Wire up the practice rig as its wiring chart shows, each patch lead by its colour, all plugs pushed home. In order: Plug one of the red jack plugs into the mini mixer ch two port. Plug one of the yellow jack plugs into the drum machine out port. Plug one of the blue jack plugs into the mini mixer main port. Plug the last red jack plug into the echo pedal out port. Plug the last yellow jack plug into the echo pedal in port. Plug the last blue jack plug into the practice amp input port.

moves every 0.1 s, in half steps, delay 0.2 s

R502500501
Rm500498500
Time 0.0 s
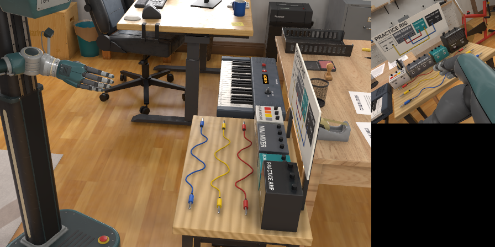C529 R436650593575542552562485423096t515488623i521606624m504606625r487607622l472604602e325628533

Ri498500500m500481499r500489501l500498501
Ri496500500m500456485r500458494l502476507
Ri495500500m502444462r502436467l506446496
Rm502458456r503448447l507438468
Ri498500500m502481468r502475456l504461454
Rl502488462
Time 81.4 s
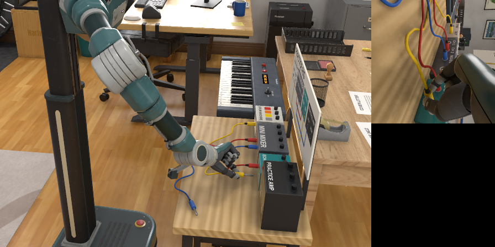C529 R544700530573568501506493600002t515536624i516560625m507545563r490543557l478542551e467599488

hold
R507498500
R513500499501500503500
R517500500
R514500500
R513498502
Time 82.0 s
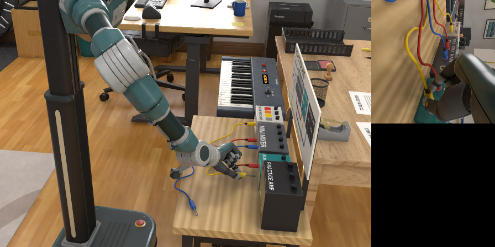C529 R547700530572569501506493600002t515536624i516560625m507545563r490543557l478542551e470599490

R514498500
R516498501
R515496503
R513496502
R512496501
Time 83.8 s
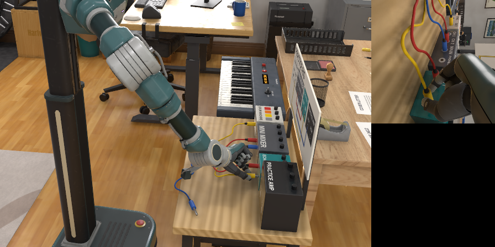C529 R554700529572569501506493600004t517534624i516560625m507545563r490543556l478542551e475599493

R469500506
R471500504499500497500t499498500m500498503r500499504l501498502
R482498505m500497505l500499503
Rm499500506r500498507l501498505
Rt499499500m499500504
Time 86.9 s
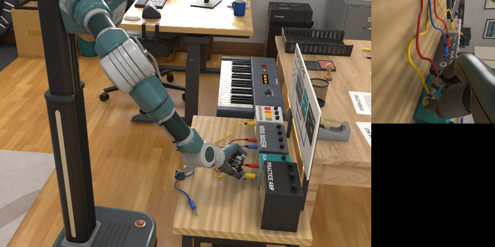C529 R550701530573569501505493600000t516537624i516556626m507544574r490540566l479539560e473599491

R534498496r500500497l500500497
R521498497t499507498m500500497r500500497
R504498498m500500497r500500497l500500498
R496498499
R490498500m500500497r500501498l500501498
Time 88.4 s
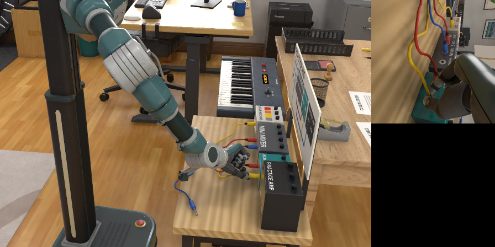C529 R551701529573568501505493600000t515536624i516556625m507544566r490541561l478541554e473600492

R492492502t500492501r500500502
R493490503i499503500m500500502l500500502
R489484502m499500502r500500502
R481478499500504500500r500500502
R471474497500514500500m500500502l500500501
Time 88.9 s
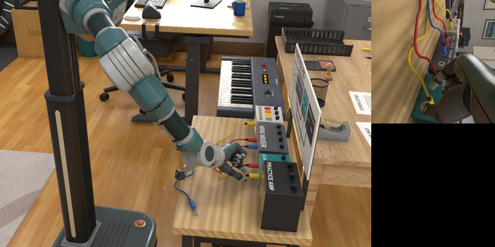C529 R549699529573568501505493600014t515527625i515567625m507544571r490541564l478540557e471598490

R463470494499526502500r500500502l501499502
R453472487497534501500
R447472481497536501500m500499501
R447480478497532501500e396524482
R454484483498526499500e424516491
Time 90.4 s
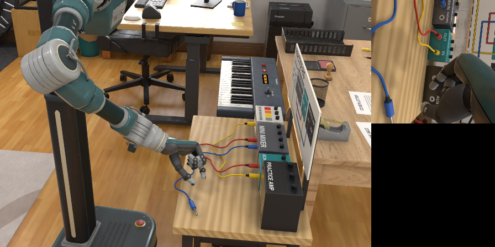C529 R513691509548569445577497564013t515527625i515567625m507543574r490541566l479539559e432596480

R483522486497538501500
R491520492497536501500
R498518496497532501500e531532511
R500514500497522501500
R502508501499514502500
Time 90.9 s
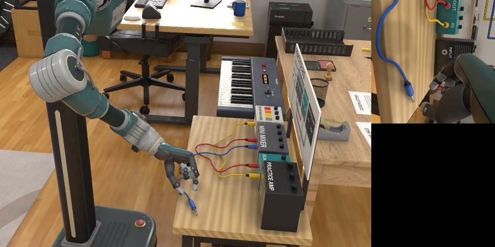C529 R508697504526568431594499535013t515527625i515567625m507543574r490541566l479539559e437604482

R498504503499506502500
hold
hold
hold
hold
hold
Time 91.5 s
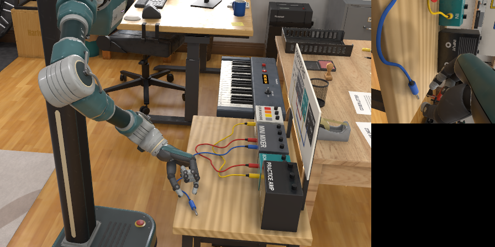C529 R508698504523567430595500531013t515527625i515567625m507543574r490541566l479539559e439606483

hold
R501498503
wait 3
R502504501t500502500i500499500
R506510502500498500500t500506499i501495499m500500499r500500499
R509522501t500502500i500498500m500500501r499500500
R509530501500498500500t500504499i501496499m499500500r500500499
R506534502500498500500t500499500i500501500m500500501r500499500
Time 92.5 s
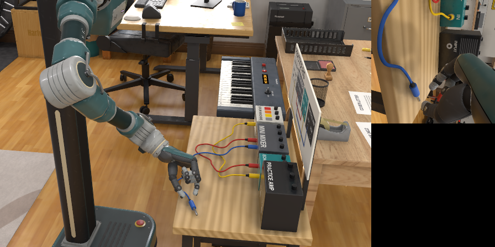C529 R510701504524568430595500532008t515530624i515564625m507543574r490540566l479539559e440607483

R504530501
R502522501
R501514503
R499506502t500499500r500501500
hold
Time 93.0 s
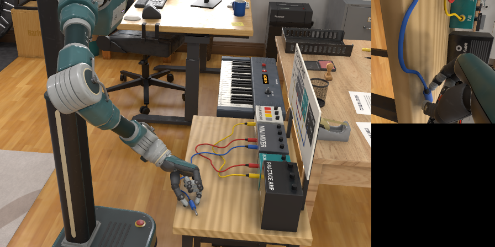C529 R511707504524567430595500533009t515530624i515564625m507543574r490540566l479539559e442612485

hold
Rt501504501i500497501
hold
Rt500505500i500496500
R499502502t501507500i501493500
Rt501507499
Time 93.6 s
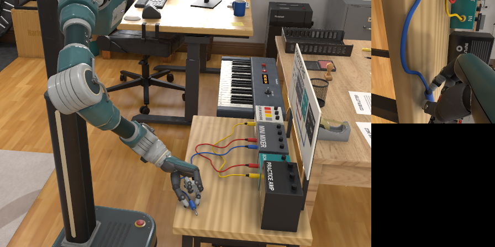C529 R511707504524567430594500533006t514532625i515563626m507543574r490540566l479539559e443612485

Rt501504500i501493500
Rt501505498i501494498
Rt501509497i502491496m500500497r500500497l500500498
hold
R494500501t501512496i502486495m500500497l501500497
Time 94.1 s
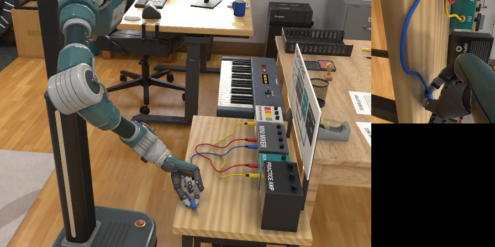C529 R511707504525567430594499533001t515535625i515560626m507543574r490541565l479539559e443612485

R494494501t502517494i503481493m500500497r500500497
R496484502m500500497l501501498
R499472502t502515495i503484495m500500497r500500497l500500498
R499466502t501510497i502490497m500500497r500500497l500500498
R499468502t501508497i501492497m500500497l500500498
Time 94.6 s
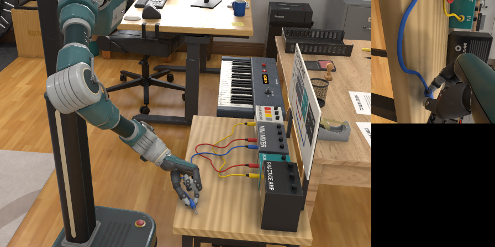C529 R511705504524568430595500533000t515536625i516559626m507543569r491540561l479540555e441610485

R499478502i501491497m500500497r499501497l500501498
R500488500m500500497l500501498
R501496503m500501498
hold
Rr500502499l500501499
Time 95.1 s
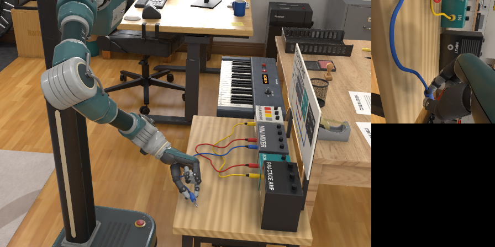C529 R511700504524568430595500533001t515535624i516559626m507544564r490541557l479541552e440607483

R499498502500498500500
R498496503500492500500
R498492503501484498500
R504490505501474498500
R511486505501466498500
R522486507501462498500
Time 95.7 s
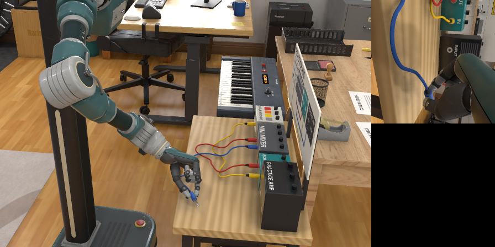C529 R511699504530568433592499540002t515535624i516559626m507545564r490543556l478542551e438605482

R529486507501460498500t501510497m500500499e496474492
R538490509502460497500t501511497i502489497
R545492509502460497500t501513496i502487496
R545496509503462499500t502515496i503485495
R546496507503462499500t502516495i503484494r500500499
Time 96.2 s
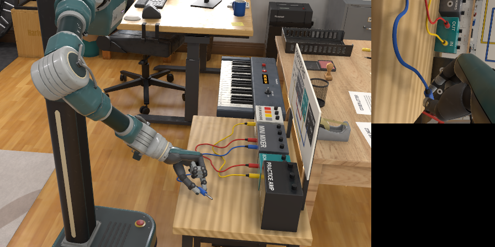C529 R519697507552568447573497568001t515536624i516559626m507545563r490543556l478542551e437600481

R543502505503464499500t502518494i503482493
R539504503503466499500e527504504
R538506504503468499500t502515495i501485494m500501499e541498504
R538504504501466498500t502510497i500490497e554492506
R535506505502464501500t502508497i500492497e565486508
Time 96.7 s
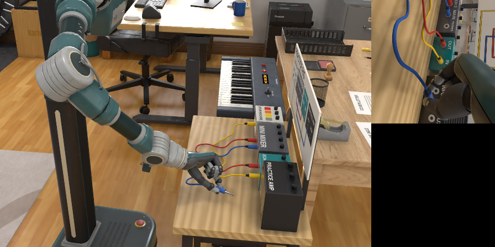C529 R531697508565568467548495587001t515536625i517559626m507545563r490543556l478542551e442600481

R532506503502462501500e574484512
R528506502502462501500m500499501e578486517
R521504502503464499500t500509498r500500501
R514502500502470501500
R507504500502480501500
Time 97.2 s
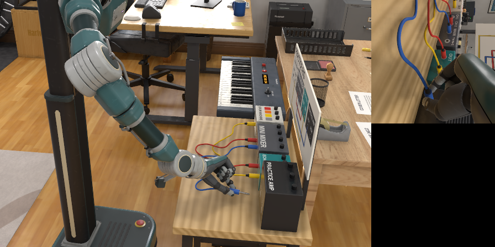C529 R540699509572568491518494598002t516535624i516559626m507545563r490543556l478542551e459597485

R504502501502488501500
R501500503
R501498503
hold
hold
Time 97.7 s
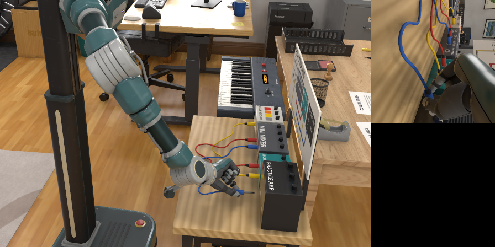C529 R542700509572569501505493600002t515535625i516559626m507545563r490543557l478542551e464598487

R506498502499502502500
R514498500499504504500
R520498499
R517498500
R514498500
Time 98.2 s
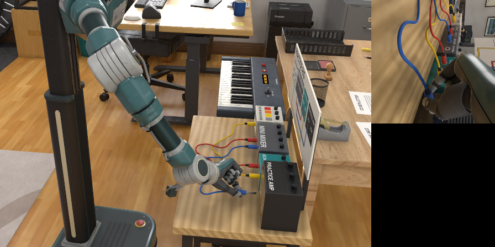C529 R545700509571570500507493600002t515535625i516559626m507545563r490543557l478542551e467598488

R515498503
R515498503
R516496501
R513496502
R513496502
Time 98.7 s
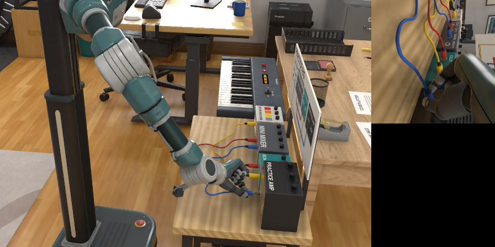C529 R549700508571571500507493600002t516535625i516559626m507545563r490543557l478542551e470598489

R516496501t499511496i501490497
R517496500t499513495i502488496r500501499
R512498501t499514495i502487496
Rt499515495i502485495
Rt499517494i503483494m500501499
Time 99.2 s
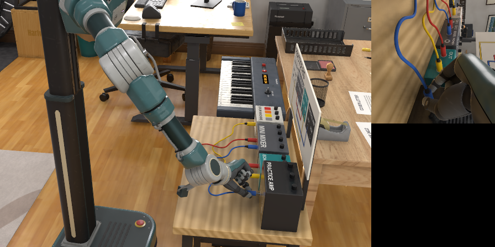C529 R551700508571571500507493600001t516536624i516559625m507545563r490543556l478542551e472599491

Ri503482493
Rt499514495i502487495
R505496503t500505499i501496499m500499501
R502496504t500499500i500501500
Rt500499500i500502500
R501498503t499498500i499502500
R488500504t499498500i499503500
R473502504499498497500t499496499i499504500
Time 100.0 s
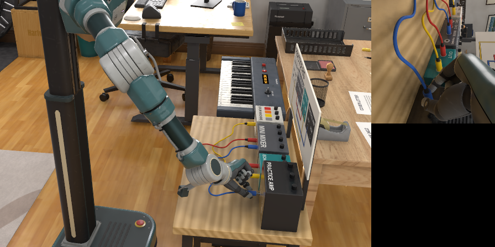C529 R552700508571570500507493600004t517533625i516561625m507544564r490543556l478542551e472599491

R466502504t500497499
R471500504499498497500m500500501r500499501l500499501
R482500505t500499500m500500504r500500503l500500503
Rr500499504l500499504
Rm499499508r500497505
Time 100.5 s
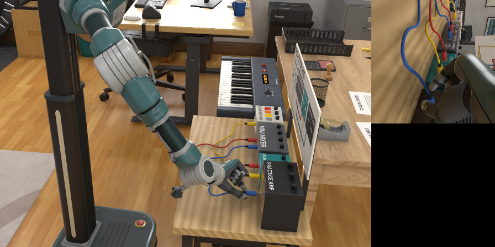C529 R546700509572569501506493600010t516529624i515564625m507544564r490543557l478541552e468599488

R499498502r500498506l501498504
Rt499500500m499500505
Rm500500502l501499503
R497498501m500500502r500500502
Rl500500502
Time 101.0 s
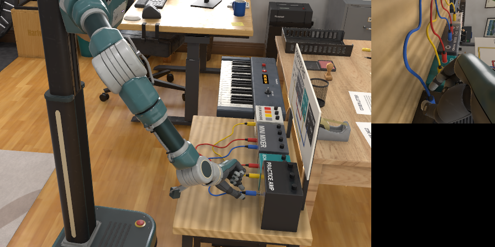C529 R546700509572569501505493600010t515529624i515565626m506543573r490541564l479539558e468599488

R497498501
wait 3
Rt500504500i501494500
R501498503
Rt500504500i501494500
R501498503t500504500i500494500
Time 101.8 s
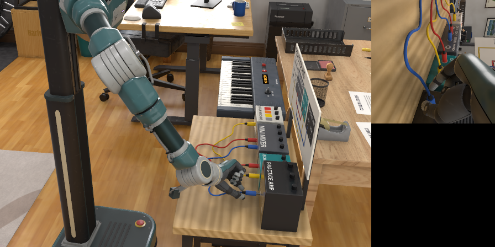C529 R546700508572569501506493600005t515532624i516561626m506543574r490540566l479539560e467598488

R506498502t500504500i500495500
R516498501i501494500
R523498499t500504500i500497500
R526498498t500501500i501496499
R531496497t499505498i501492497m500500499r500500499l500500499
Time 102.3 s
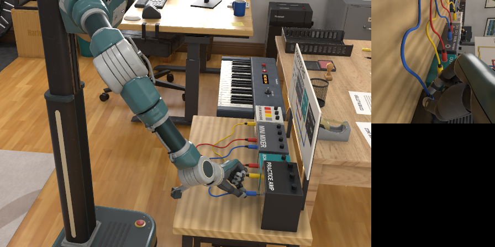C529 R548701508572570501505493600000t516536624i516555627m506543574r490540566l479539560e469599489

R536496498t499506498i501491496m500500497r500500497l500500497
R535498495l501500497
R523500499i501492497m500500497r500500497
R506498499m500500497r500500497l501501498
R497498501
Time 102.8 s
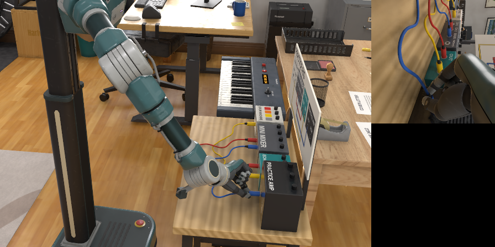C529 R551701508572570501505493600000t517536624i516555625m506543572r490540563l479539557e472600491

R492498502
R489498502m500501498r499501499l500500499
R491498503t500507498i501491497r499501499
Rt501509497i502490497m500501498r500501498l500501498
Rt501510497i502489496m500500497r500501498
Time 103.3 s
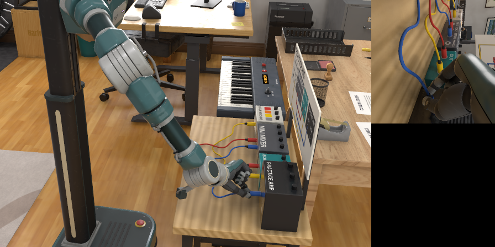C529 R550700508572569501505493600000t515536624i516554625m506544568r490541560l479540555e471599490

Rt501511497i502488496m500500497r500501498l500501498
R493498503r500500498
R492498502t501505498i501494498m500500501r500500501l501499500
R492498502t500495499i499507499m500500502r500498503l500499502
R489498502t500488500i499515500m500499507r500499507l500499503
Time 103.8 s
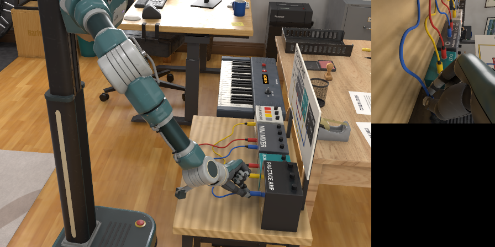C529 R550700508572569501506493600000t515536624i516554626m506544565r490542558l479541553e470599490

R488496504t500487501i499516500m500500504l501498504
R488488504m500500503r500500504l501498503
R485480504t500496500i499504500m500500502r500500502l501499503
R473464504t500499500m500500502l500500502
R458452505500502500500m500500502r500500501
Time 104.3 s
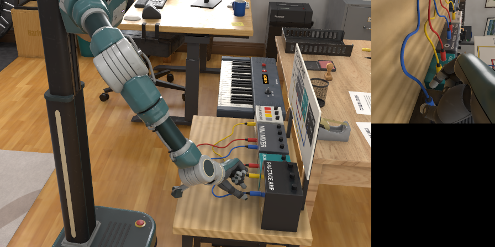C529 R547698508572569500506493600019t515523625i515570626m506544571r490540565l479538558e467597488

R443440505500508500500m500500502l500500501
R433436510500516500500
R428434514501520498500i500499500m500500502
R427438515501522498500
R429442515500524500500
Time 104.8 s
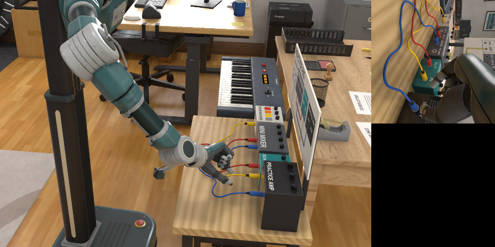C529 R531683510572569492517493598019t515523625i515570626m507543574r490540566l479539559e447586480

R435448514500524500500
R448456513500524500500
R459468511500522500500
R473478508500514500500
R482486505500508500500
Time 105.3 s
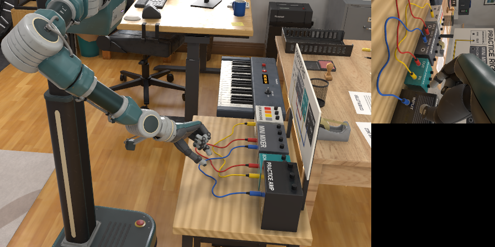C529 R518672511569569479535493593019t515523625i515570626m507543574r490540566l479539559e422582479

hold
R497498505
hold
hold
hold
hold
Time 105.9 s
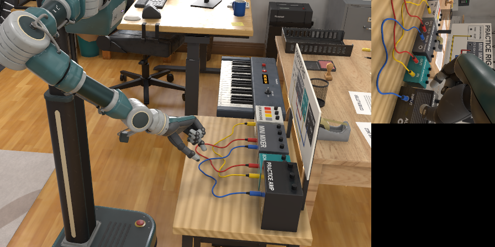C529 R515670511568569476539493592019t515523625i515570626m507543574r490540566l479539559e418582479

R501502506
hold
hold
hold
hold
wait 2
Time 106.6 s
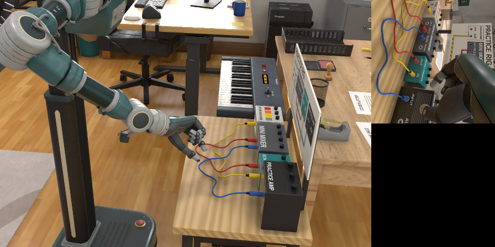C529 R516670512568569476539493592019t515523625i515570626m507543574r490540566l479539559e418582479

hold
hold
hold
hold
hold
